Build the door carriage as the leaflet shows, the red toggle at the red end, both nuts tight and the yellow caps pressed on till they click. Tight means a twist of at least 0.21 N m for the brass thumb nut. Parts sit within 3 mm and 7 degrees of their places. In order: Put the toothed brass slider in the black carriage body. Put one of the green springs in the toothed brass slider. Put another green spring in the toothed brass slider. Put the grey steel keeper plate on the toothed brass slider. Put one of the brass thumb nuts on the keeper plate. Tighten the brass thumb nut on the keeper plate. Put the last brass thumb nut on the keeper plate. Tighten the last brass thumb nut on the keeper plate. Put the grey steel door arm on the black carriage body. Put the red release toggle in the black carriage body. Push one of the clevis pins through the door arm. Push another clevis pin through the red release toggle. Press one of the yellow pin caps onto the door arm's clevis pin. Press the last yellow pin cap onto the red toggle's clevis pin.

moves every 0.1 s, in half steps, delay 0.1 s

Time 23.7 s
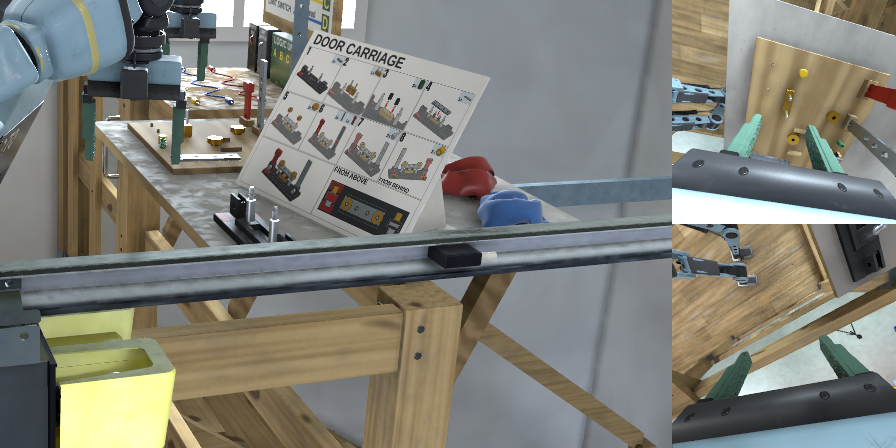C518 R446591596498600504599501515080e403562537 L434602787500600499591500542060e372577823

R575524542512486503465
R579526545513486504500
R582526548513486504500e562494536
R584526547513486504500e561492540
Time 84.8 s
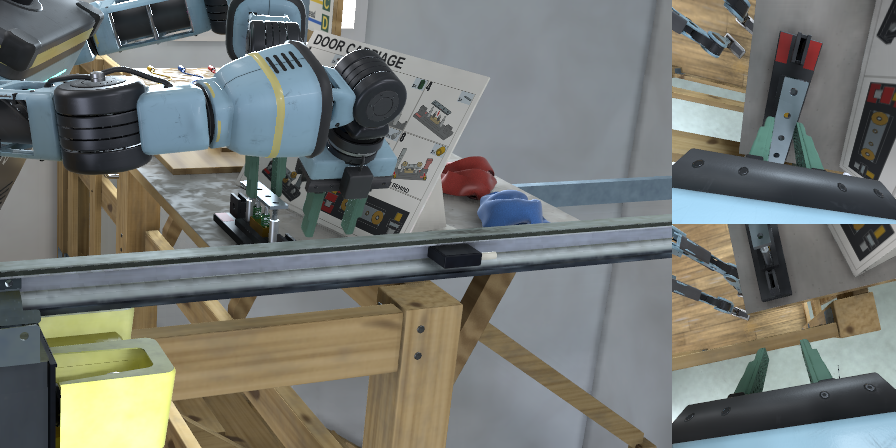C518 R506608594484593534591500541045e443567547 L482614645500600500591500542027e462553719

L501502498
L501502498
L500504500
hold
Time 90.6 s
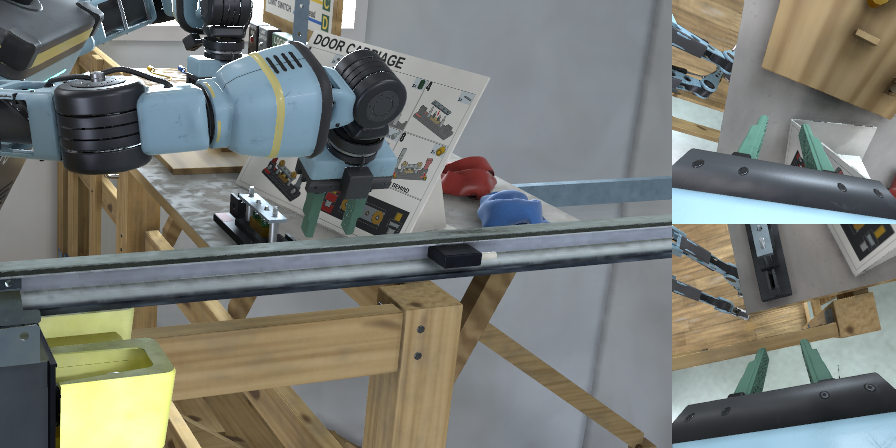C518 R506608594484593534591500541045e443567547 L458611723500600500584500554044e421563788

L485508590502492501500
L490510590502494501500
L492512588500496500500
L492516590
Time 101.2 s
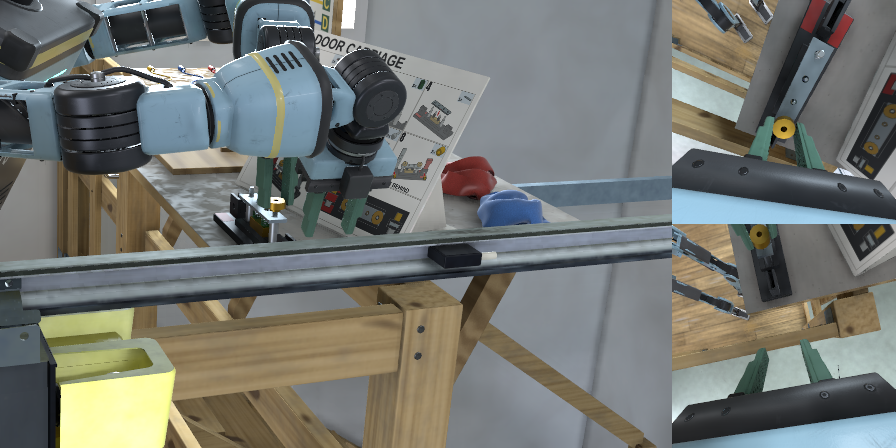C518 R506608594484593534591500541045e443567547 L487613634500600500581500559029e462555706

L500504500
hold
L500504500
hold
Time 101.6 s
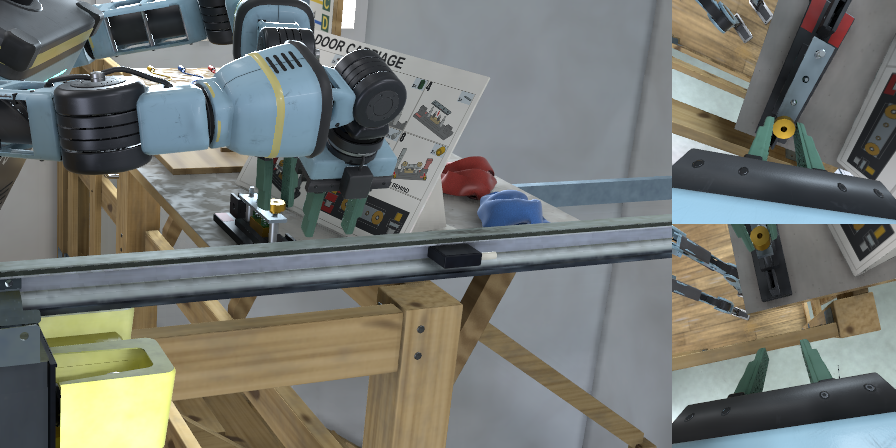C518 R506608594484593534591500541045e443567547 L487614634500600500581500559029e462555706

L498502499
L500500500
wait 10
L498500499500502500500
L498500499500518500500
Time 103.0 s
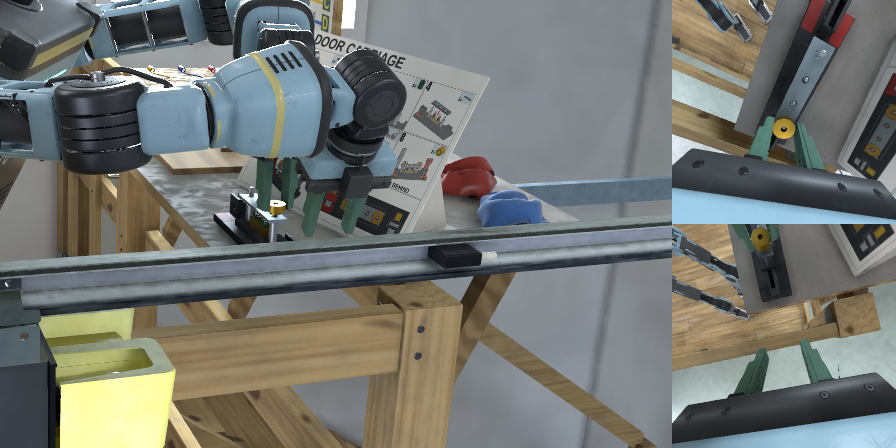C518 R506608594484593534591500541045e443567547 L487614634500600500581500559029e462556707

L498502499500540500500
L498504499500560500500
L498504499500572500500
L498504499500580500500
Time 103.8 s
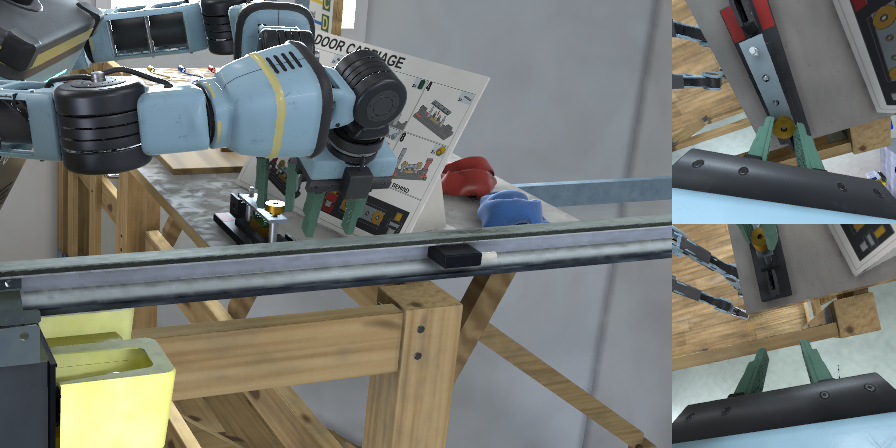C518 R506608594484593534591500541045e443567547 L487614634500600500595500470029e464561707

L498502499500582500500
L498502499500582500500
L498502499500582500500
L498504499500582500500
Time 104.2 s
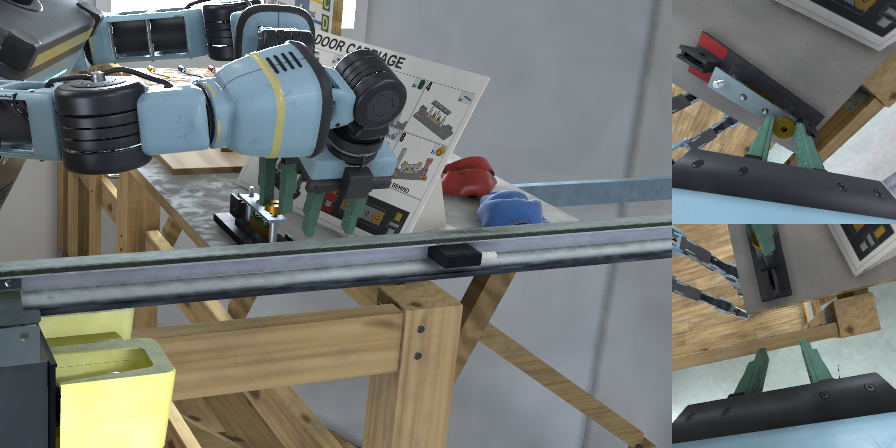C518 R506608594484593534591500541045e443567547 L487615634500600500561500421029e464564707

L498502499500582500500
L498502499500582500500
L498504499500582500500
L498502499500582500500
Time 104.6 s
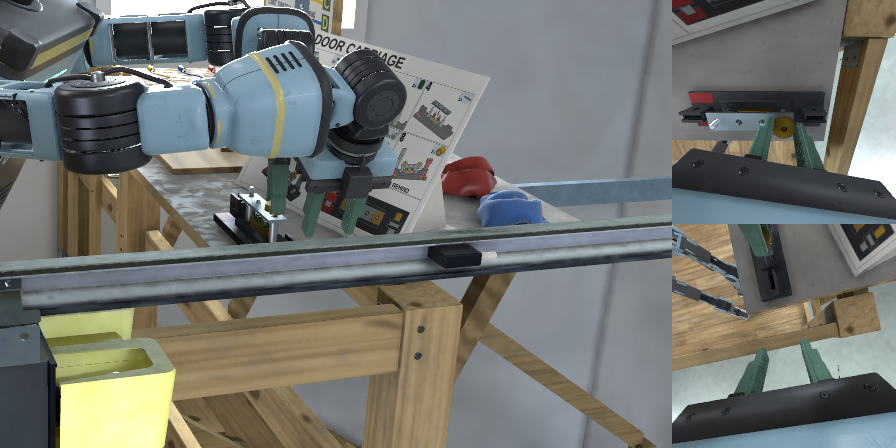C518 R506608594484593534591500541045e443567547 L488615634500600500505500400029e464566707

L498502499500582500500
L498502499499584502500
L498504499501576503500
L498504499500564500500
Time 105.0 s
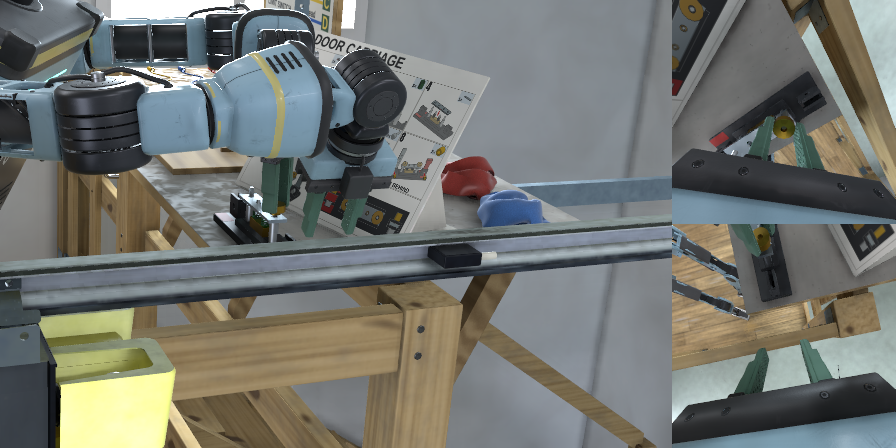C518 R506608594484593534591500541045e443567547 L488615634500600500454500411029e465568707

L498502499500542500500
hold
L498502499500504500500
L498504499
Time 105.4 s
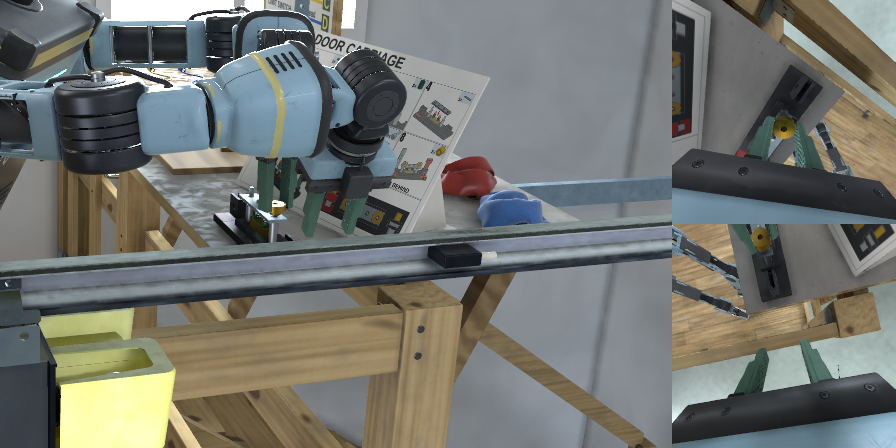C518 R506608594484593534591500541045e443567547 L488615634500600500428500430029e465569707

hold
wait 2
L498502499502500501506
hold
hold
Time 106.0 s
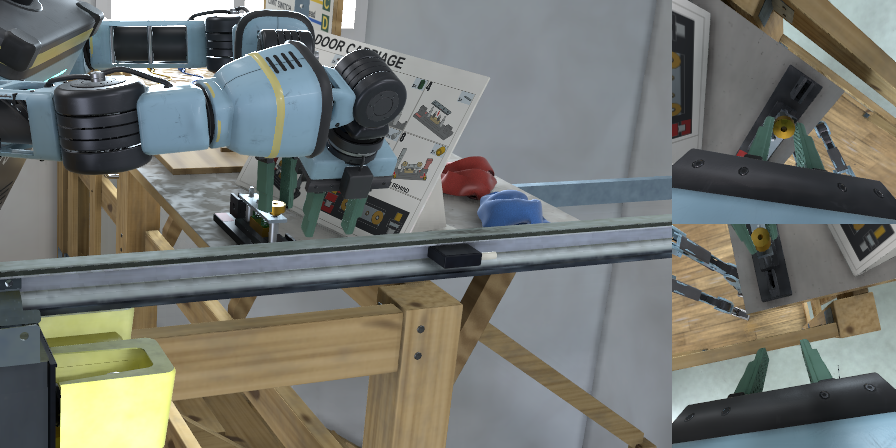C518 R506608594484593534591500541045e443567547 L488615634500600500428500431029e465569707

hold
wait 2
L500500500500500500516
hold
hold
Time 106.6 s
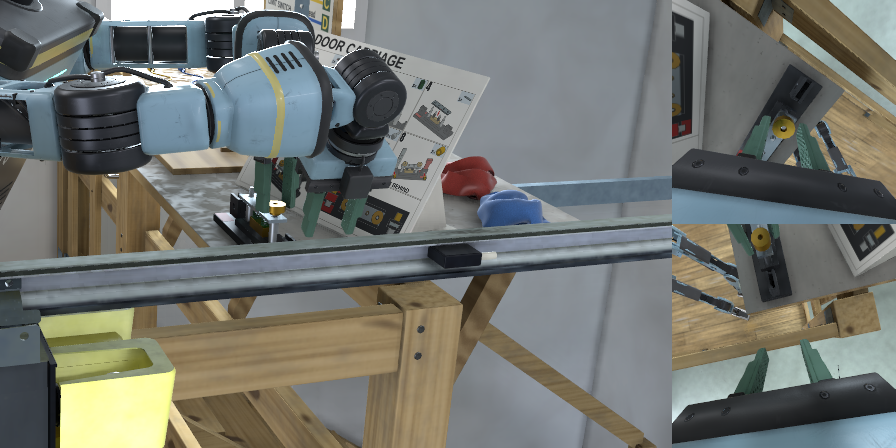C518 R506608594484593534591500541045e443567547 L488615634500600501428500431045e465569707

hold
hold
L500500500500490500500
L500500500500454500500
L500500500500418500500
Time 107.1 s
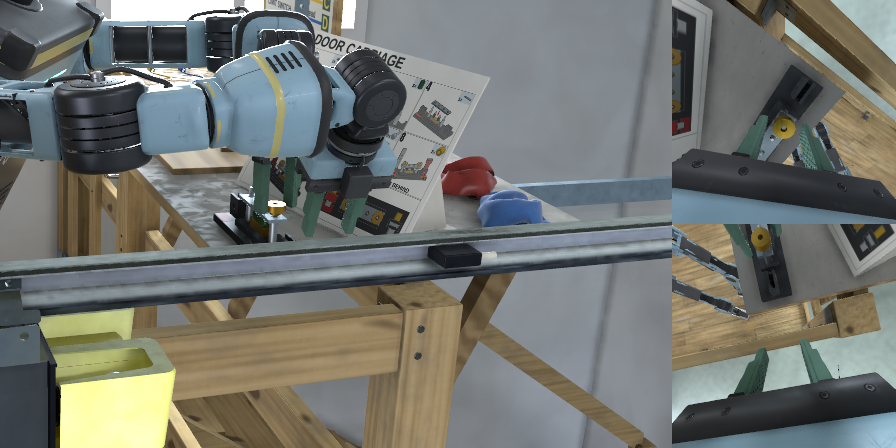C518 R506608594484593534591500541045e443567547 L488615634500600501433500426045e465569707

L500500500500402500500
L500500500500400500500
L500500500500400500500
L500500500500400500500
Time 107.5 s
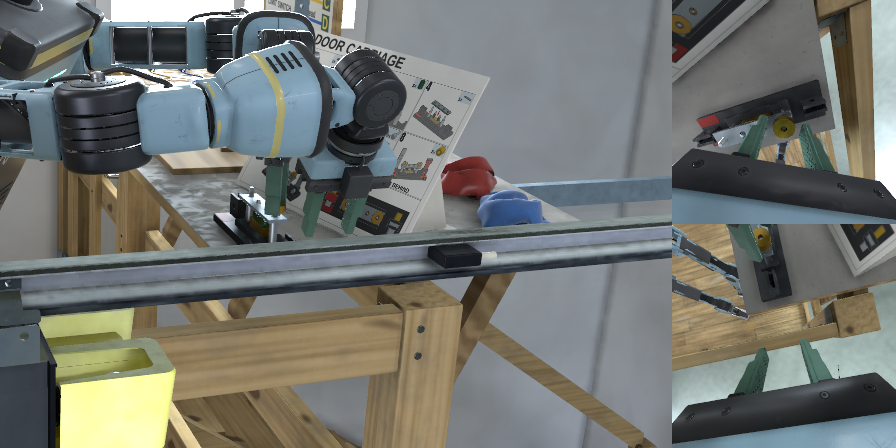C518 R506608594484593534591500541045e443567547 L487615634499600500507500400045e465570706

L500500500501400498500
L500500500501400498500
L500500500500400500500
L500500500500400500500
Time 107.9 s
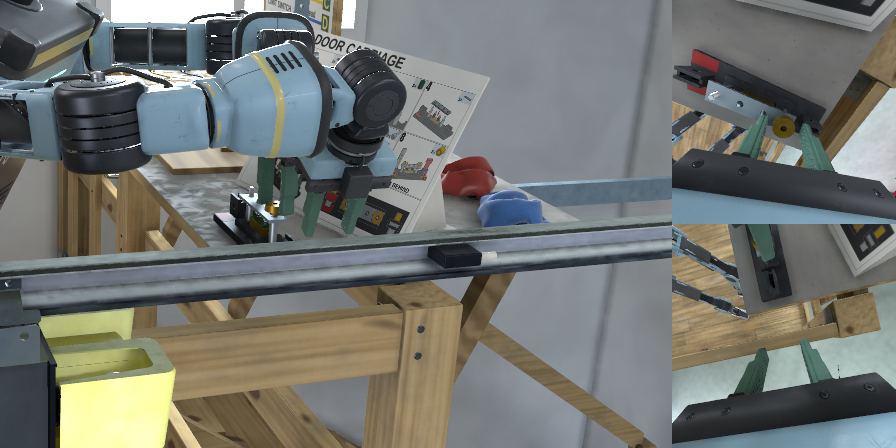C518 R506608594484593534591500541045e443567547 L487615634500600500573500431045e465571706

L500500500500398500500
L500500500500400500500
L500500500500400500500
L500500500500400500500
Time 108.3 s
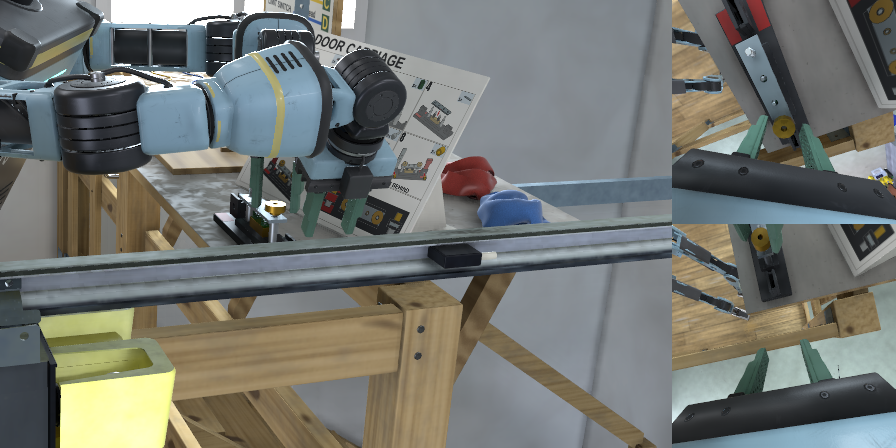C518 R506608594484593534591500541045e443567547 L487615634500600500600500499045e465572706

L500500500500398500500
L500500500500400500500
L500500500500414500500
L500500500500452500500
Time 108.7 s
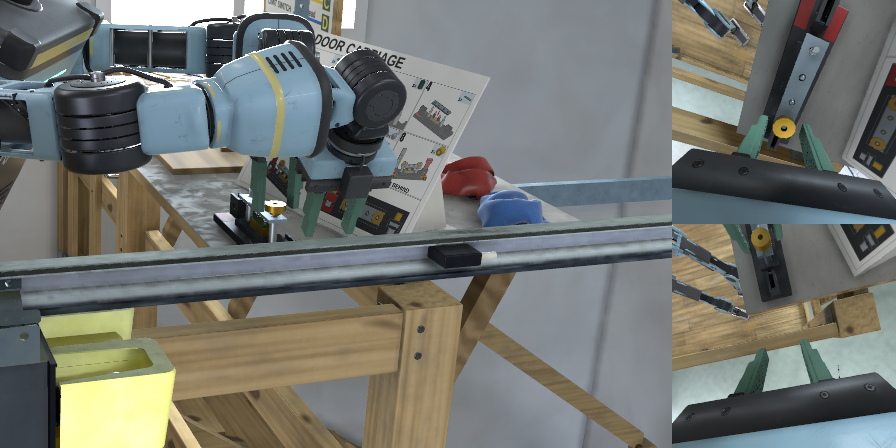C518 R506608594484593534591500541045e443567547 L487614634500600500581500559045e465572706

hold
hold
hold
hold
L500500500500500500497
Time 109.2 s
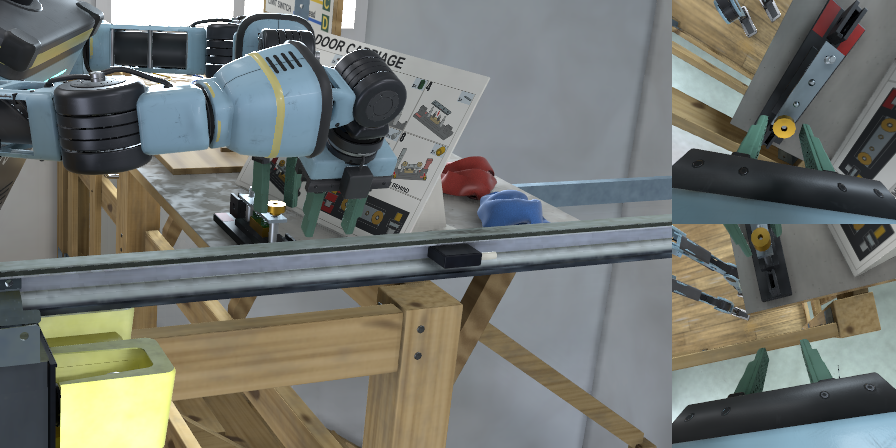C518 R506608594484593534591500541045e443567547 L487614633500600500572500569045e465573706

L500500500500500500497
L500500500500500500497
hold
L500500500500500500497
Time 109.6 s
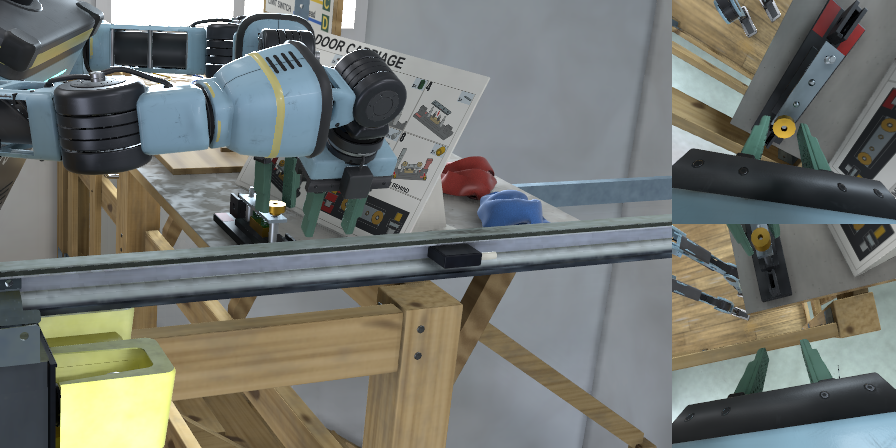C518 R506608594484593534591500541045e443567547 L487615633500600500572500569039e465573706

hold
L500500500500500500497
hold
L500500500500500500497
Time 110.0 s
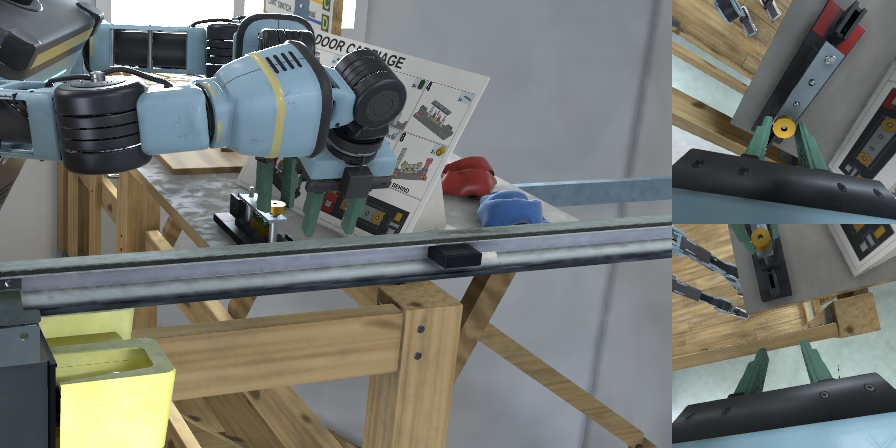C518 R506608594484593534591500541045e443567547 L487615633500600500572500569033e465573706

hold
L500500500500500500497
hold
L500500500500500500497
L500500500500500500497
L500500500500500500497
L500500500500500500497
L500500500500500500497
L500500500500500500497
L500500500500500500497
L500500500500500500497
L500500500500500500497
L500500500500502500497
L500500500500510500497
L500500500500522500497
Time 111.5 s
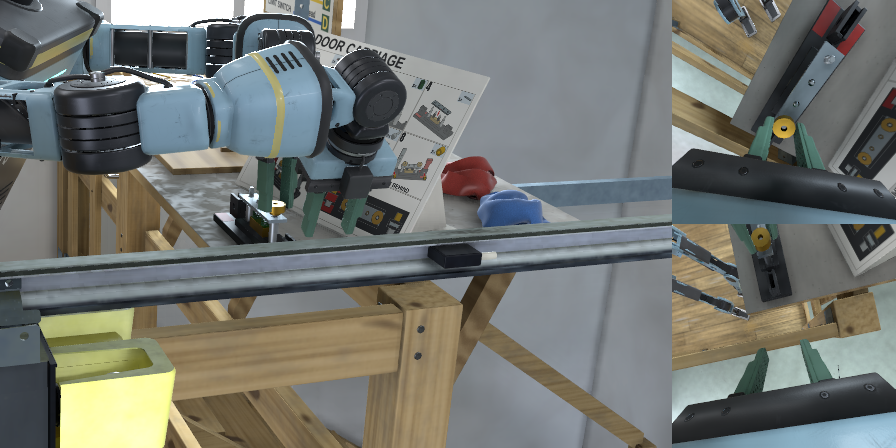C518 R506608594484593534591500541045e443567547 L487615634500600500573500569029e465573706

L500500500500530500500
L500500500500532500500
L500500500500532500500
L500500500500530500500
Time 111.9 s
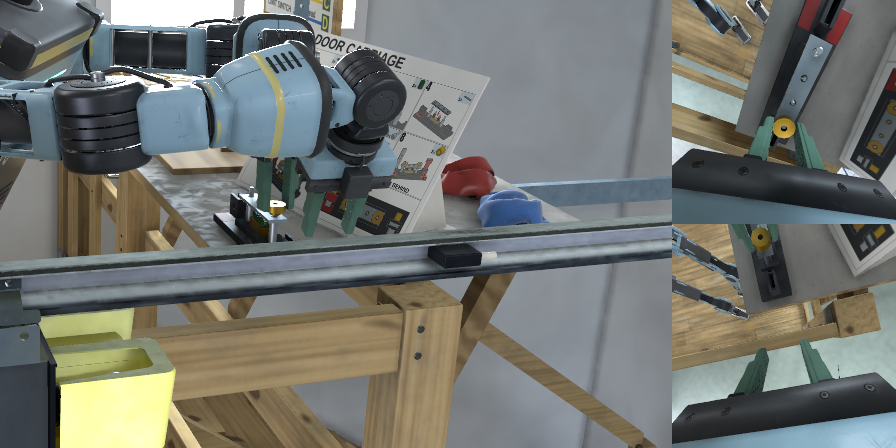C518 R506608594484593534591500541045e443567547 L487615634500600500586500551029e465573706

L500500500500530500500
L500500500500532500500
L500500500500532500500
L500500500500530500500
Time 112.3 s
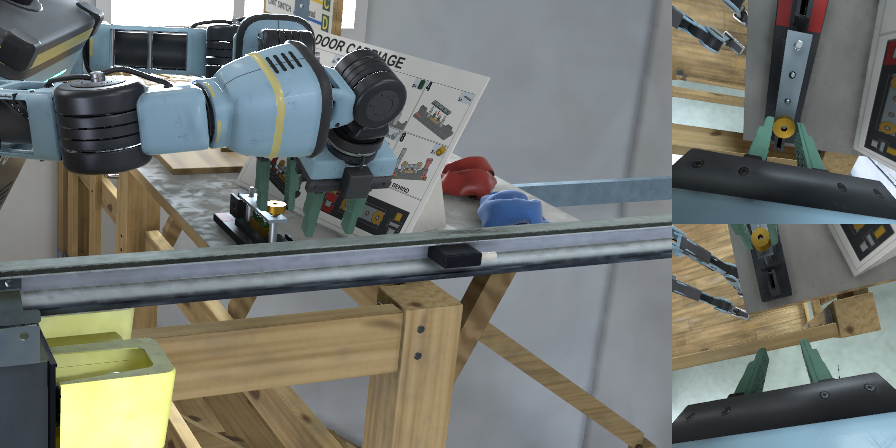C518 R506608594484593534591500541045e443567547 L487615634500600500596500530029e465573706

L500500500500530500500
L500500500500532500500
L500500500500532500500
L500500500500530500500
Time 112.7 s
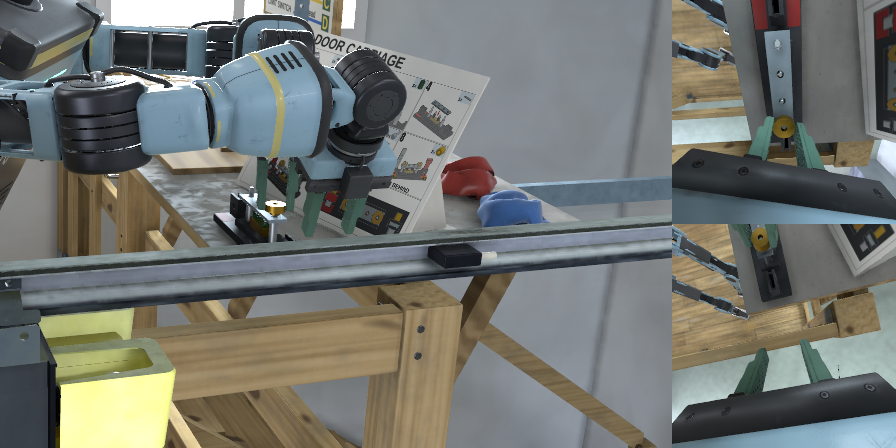C518 R506608594484593534591500541045e443567547 L487615634500600500600500510029e465574706

L500500500500530500500
L500500500500532500500
L500500500500532500500
L500500500500530500500
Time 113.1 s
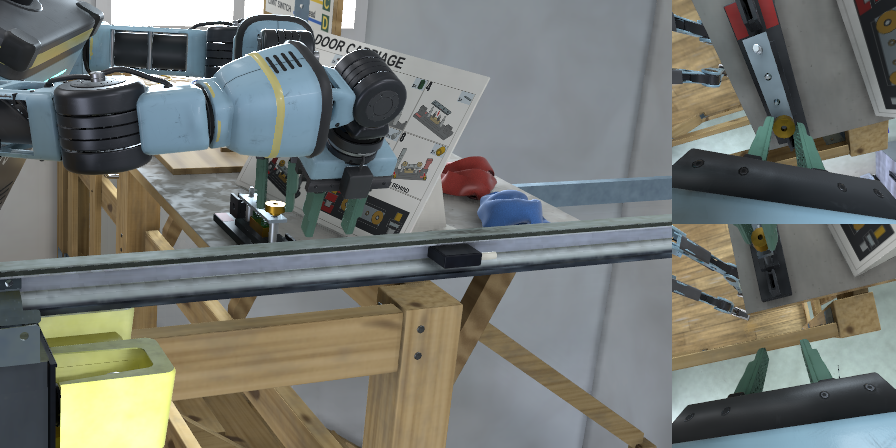C518 R506608594484593534591500541045e443567547 L487615634500600500599500483029e465574706

L500500500500520500500
hold
hold
L500500500500502500497
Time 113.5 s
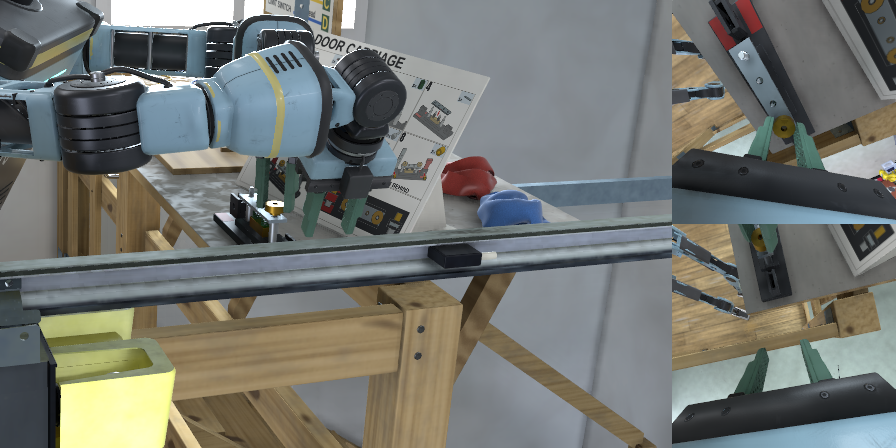C518 R506608594484593534591500541045e443567547 L487615634500600500596500472029e465574706

L500500500500526500497
L500500500500554500497
L500500500500570500500
L500500500500574500500
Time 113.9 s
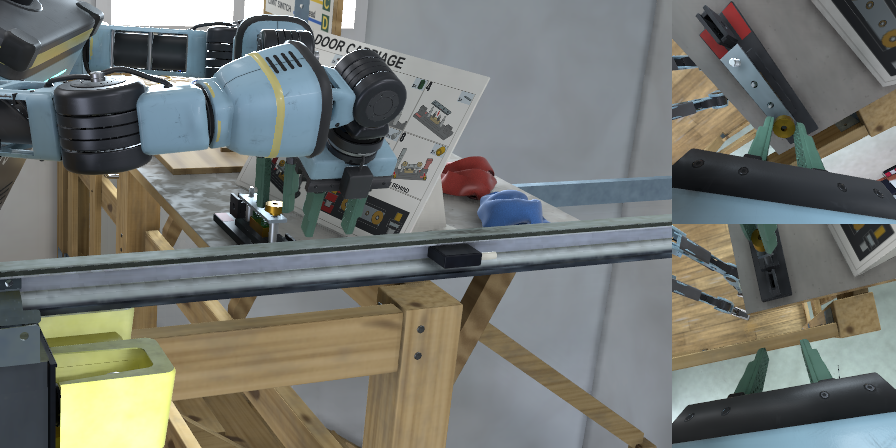C518 R506608594484593534591500541045e443567547 L487615634500600500589500454029e465574706

L500500500500576500500
L500500500502576501500
L500500500502574501500
L500500500499574502500
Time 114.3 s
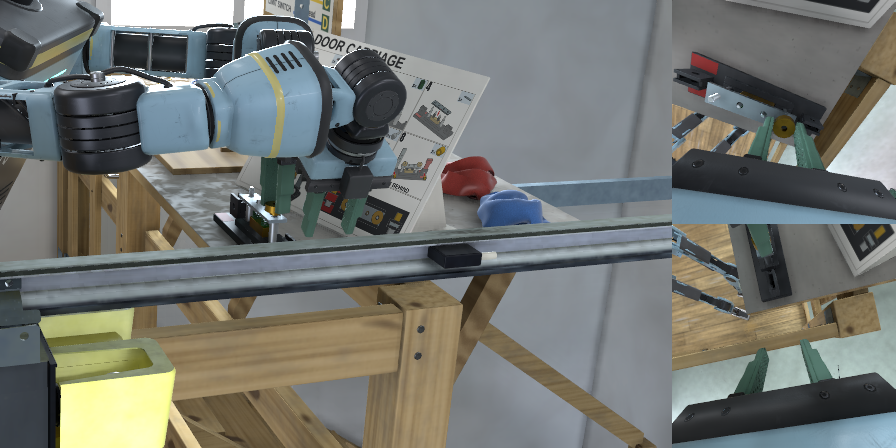C518 R506608594484593534591500541045e443567547 L487615634500600501544501410029e465575706

L500500500499574502500
L500500500500576500500
L500500500500576500497
L500500500500574500497
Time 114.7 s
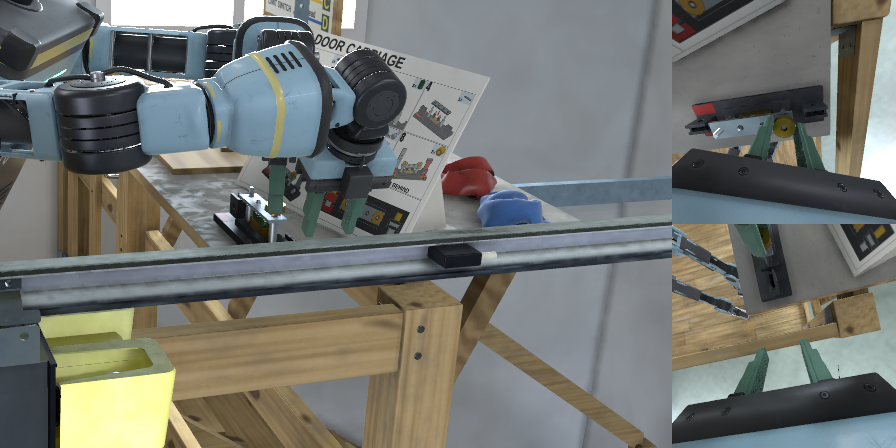C518 R506608594484593534591500541045e443567547 L487615634500600501490501400029e465575706

L500500500500574500497
L500500500500576500497
L500500500500574500497
L500500500500550500497
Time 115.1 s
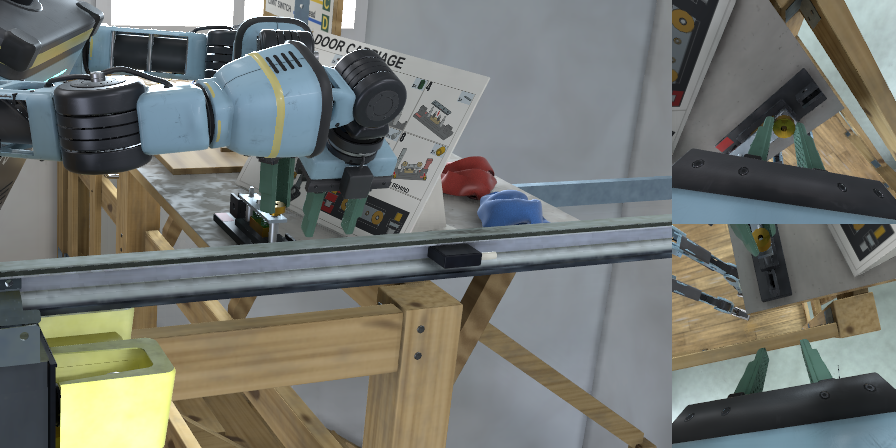C518 R506608594484593534591500541045e443567547 L487615634500600501439501421029e465576706

L500500500500520500497
L500500500500504500497
L500500500500500500497
L500500500500500500516
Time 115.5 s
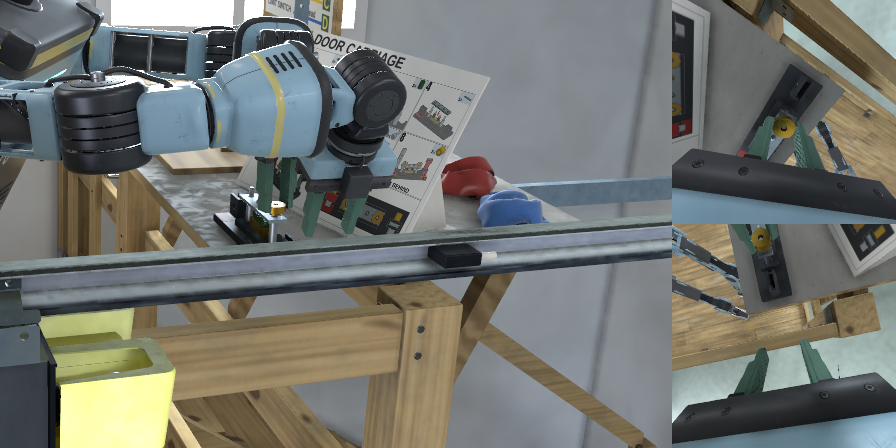C518 R506608594484593534591500541045e443567547 L488615634500600501427501431029e465576706

hold
hold
hold
hold
L500500500500484500500
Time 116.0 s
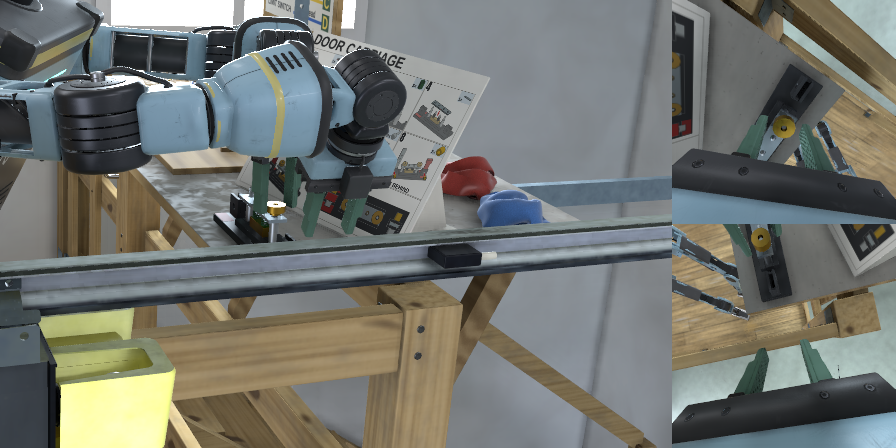C518 R506608594484593534591500541045e443567547 L488615634500600501427501431045e465576706

L500500500500446500500
L500500500500414500500
L500500500500402500500
L500500500500400500500
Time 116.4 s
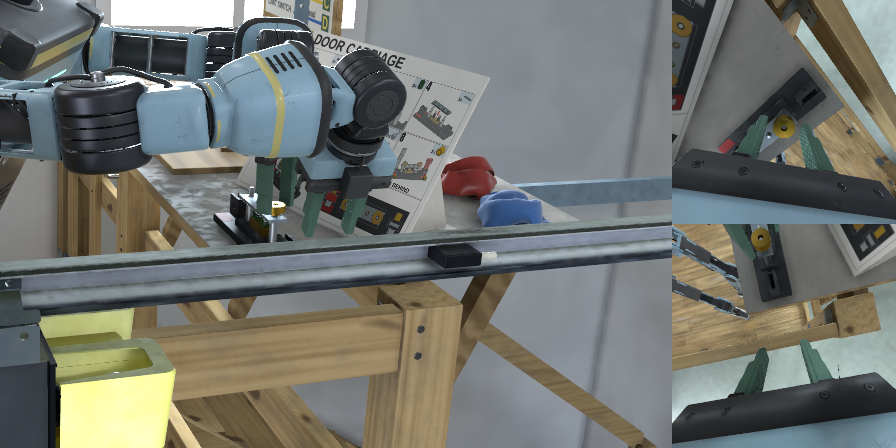C518 R506608594484593534591500541045e443567547 L487615634500600501456500410045e465577705

L500500500500398500500
L500500500500400500500
L500500500500400500500
L500500500500400500500
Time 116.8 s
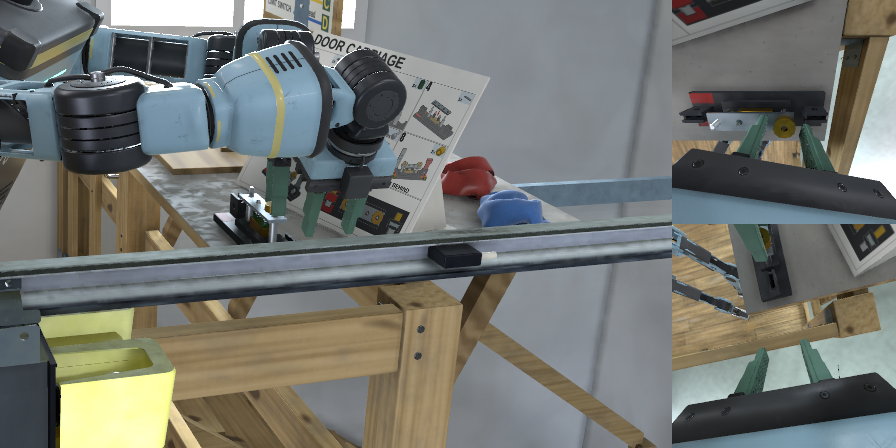C518 R506608594484593534591500541045e443567547 L487615634500600500528500404045e465578705

L501500498502400501500
L501500498502398501500
L500500500501400498500
L499500502501400498500
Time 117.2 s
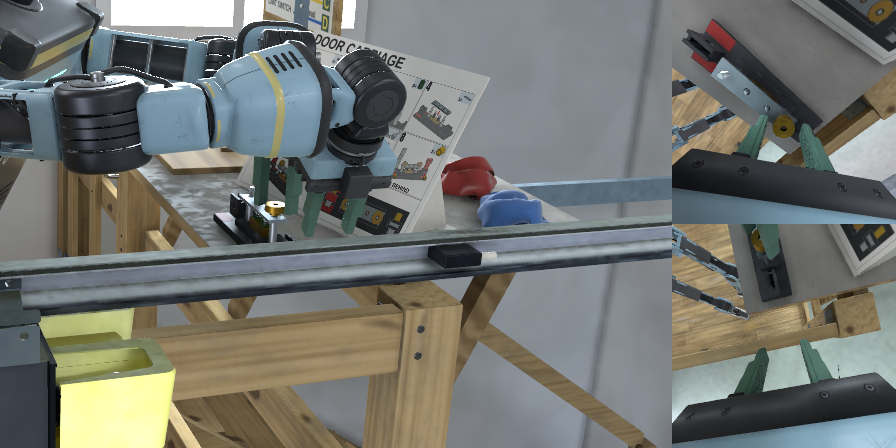C518 R506608594484593534591500541045e443567547 L487615634499600500591501458045e465581704

L500500500500400500500
L499500497500398500500
L500500500500398500500
L500500500500400500500
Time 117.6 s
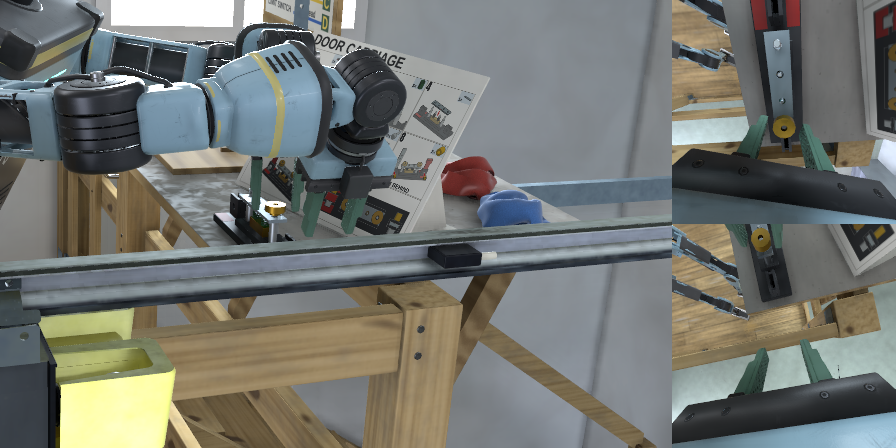C518 R506608594484593534591500541045e443567547 L487615634500600500598500522045e465583703

L499502502500422500500
L500502500500462500500
L500500500
hold
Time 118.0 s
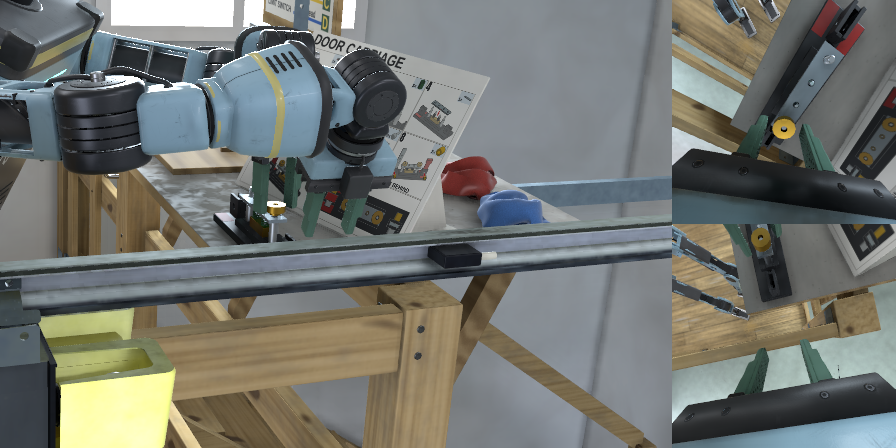C518 R506608594484593534591500541045e443567547 L487615634500600500572500569045e464585703

hold
hold
L500500500500500500497
L500500500500500500497
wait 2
L500500500500500500497
L500500500500500500497
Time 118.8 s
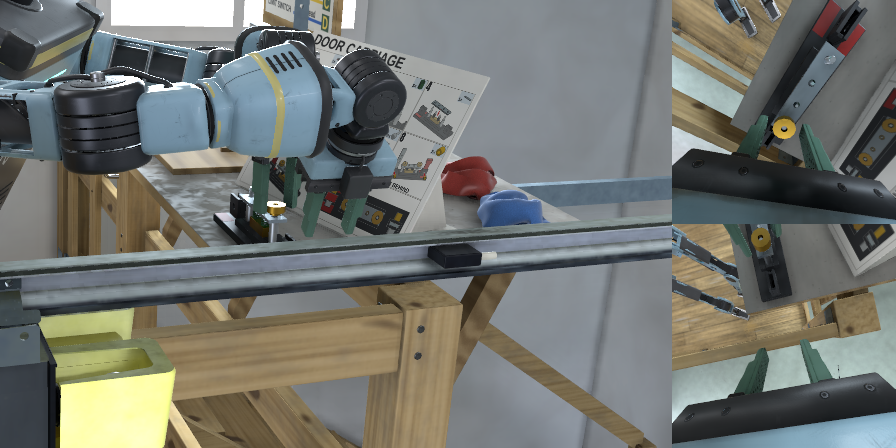C518 R506608594484593534591500541045e443567547 L487615634500600500572500569043e464585703

L500500500500500500497
hold
L500500500500500500497
hold
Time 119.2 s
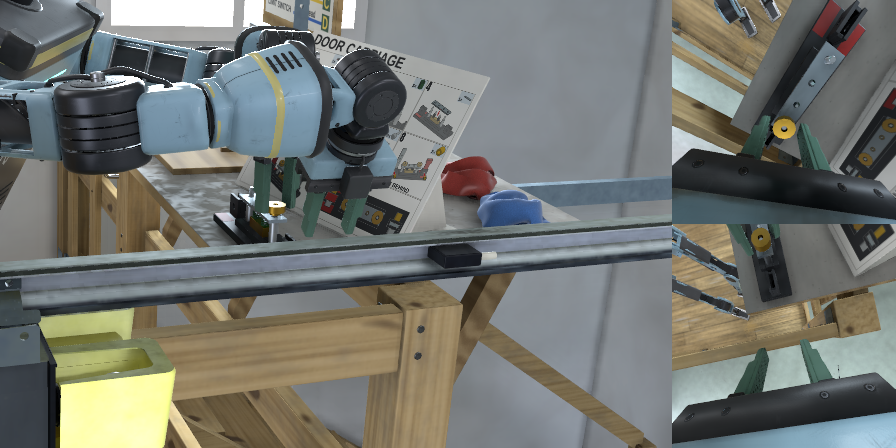C518 R506608594484593534591500541045e443567547 L487615634500600500572500569036e464585703

L500500500500500500497
hold
L500500500500500500497
hold
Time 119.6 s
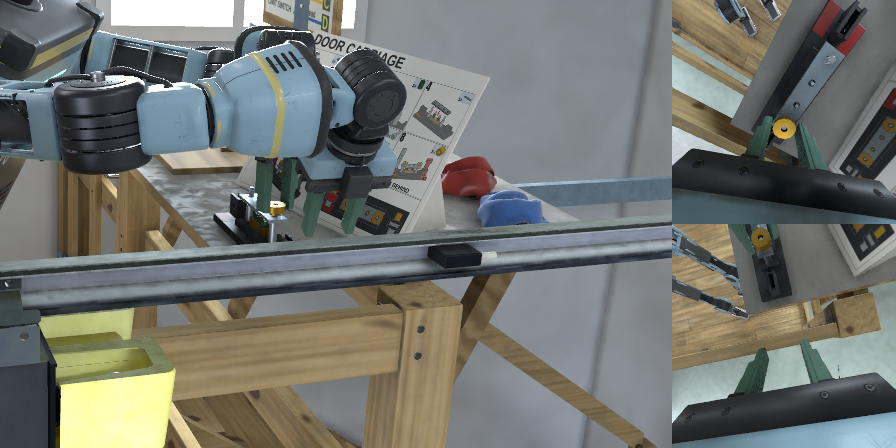C518 R506608594484593534591500541045e443567547 L487615634500600500572500569030e464585703

L500500500500500500497
hold
L500500500500500500497
L500500500500500500497
L500500500500500500497
L500500500500500500497
L500500500500500500497
L500500500500500500497
L500500500500500500497
L500500500500500500497
L500500500500506500497
L500500500500534500497
L500500500500562500497
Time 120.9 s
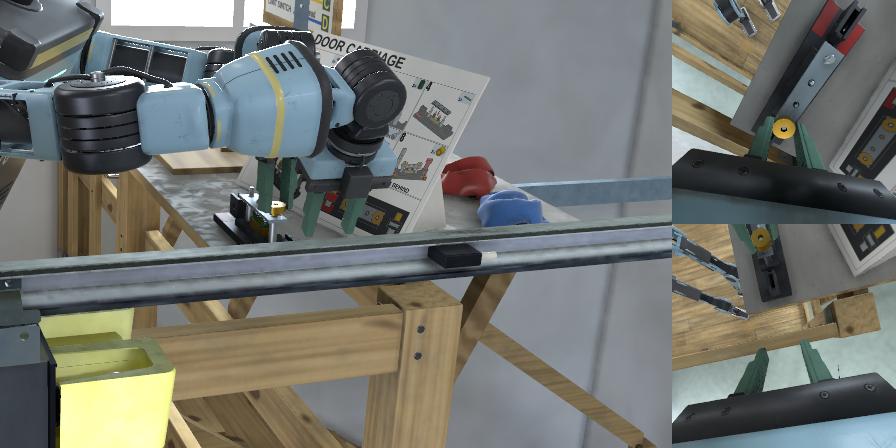C518 R506608594484593534591500541045e443567547 L487615634500600500576500565029e464584703

L500500500500578500500
L500500500500580500500
L500500500500580500500
L500500500500580500500
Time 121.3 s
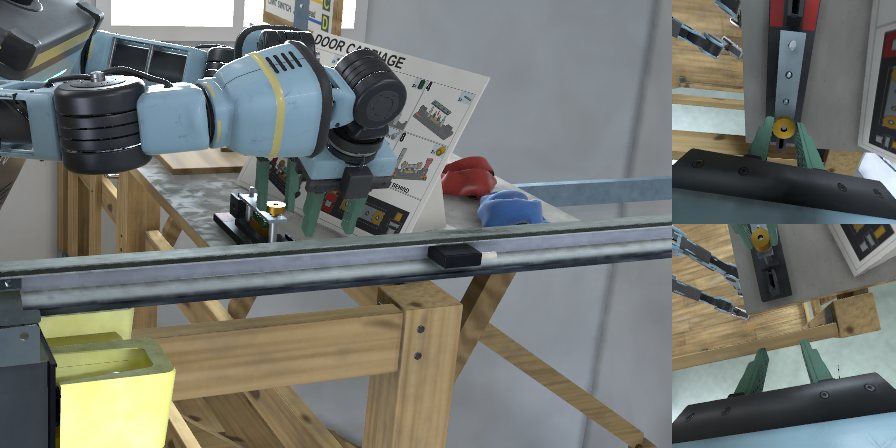C518 R506608594484593534591500541045e443567547 L487615634500600500598500522029e464584703

L500500500500580500500
L500500500500580500500
L500500500500580500500
L500500500500580500500
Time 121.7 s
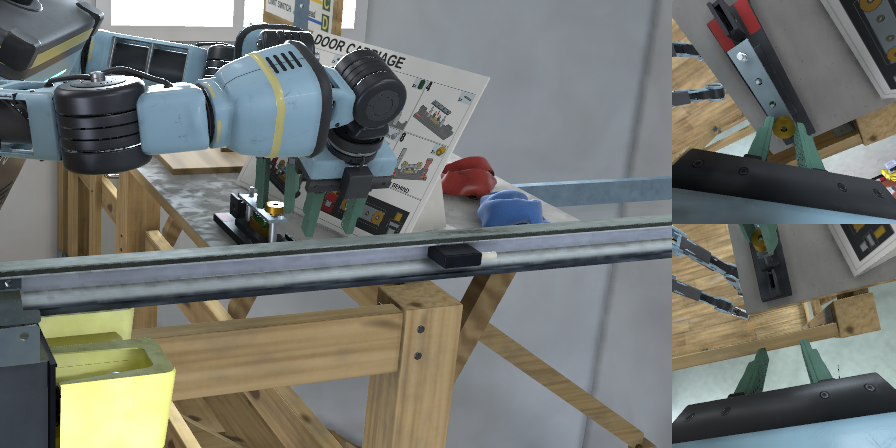C518 R506608594484593534591500541045e443567547 L487615634500600500593500463029e465583704

L498500499500580500500
L498500499500580500500
L500500500499582502500
L500500500499582502500
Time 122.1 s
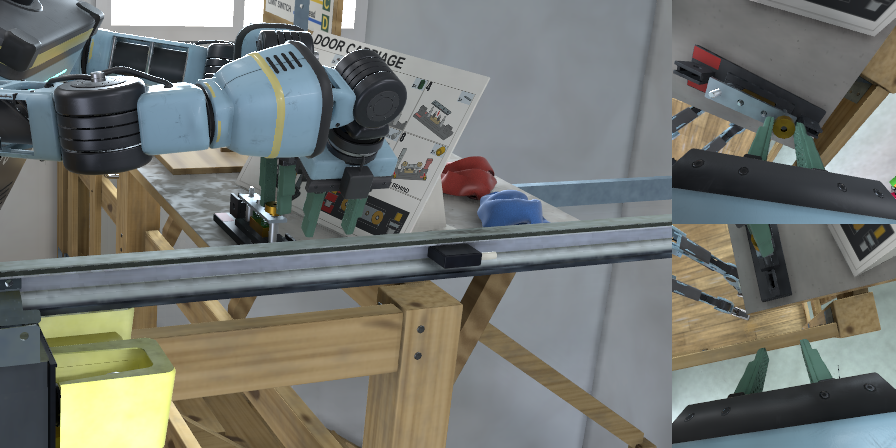C518 R506608594484593534591500541045e443567547 L487615634500600500556500417029e465582704

L500500500500580500500
L500500500500580500500
L500500500500580500500
L500500500500580500497
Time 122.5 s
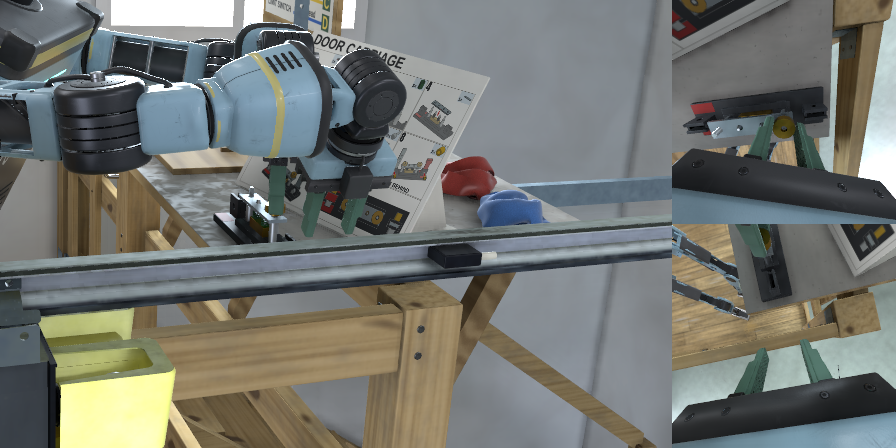C518 R506608594484593534591500541045e443567547 L487615634500600500500500400029e465581704

L500500500500580500497
L500500500500580500497
L500500500500576500497
L500500500500548500497
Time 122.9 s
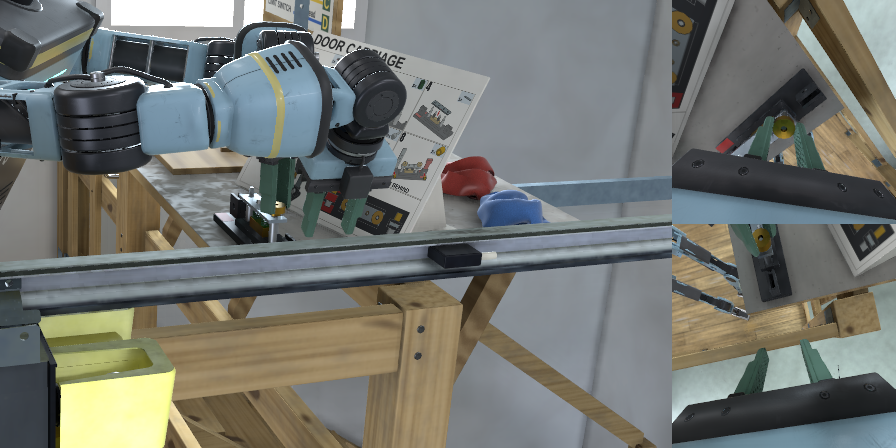C518 R506608594484593534591500541045e443567547 L488615634500600500444500417029e465581704

L500500500500516500497
L500500500500502500497
L500500500500500500497
L500500500500500500516
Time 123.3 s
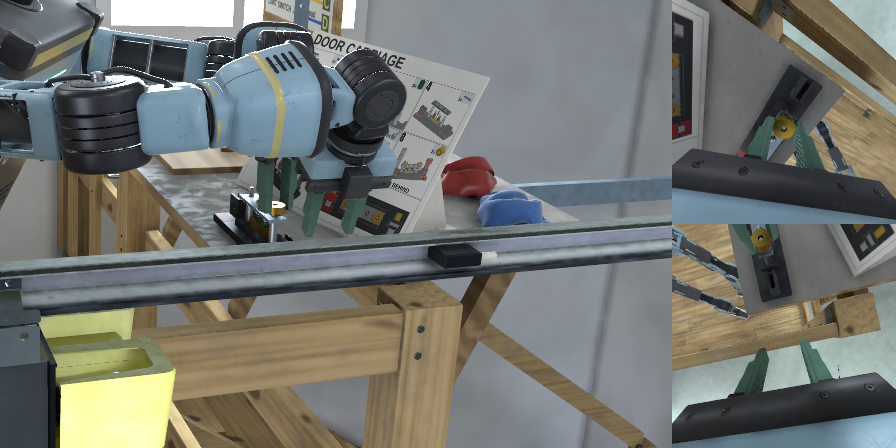C518 R506608594484593534591500541045e443567547 L488615634500600500427500431029e465580705

hold
hold
hold
hold
L500500500500478500500
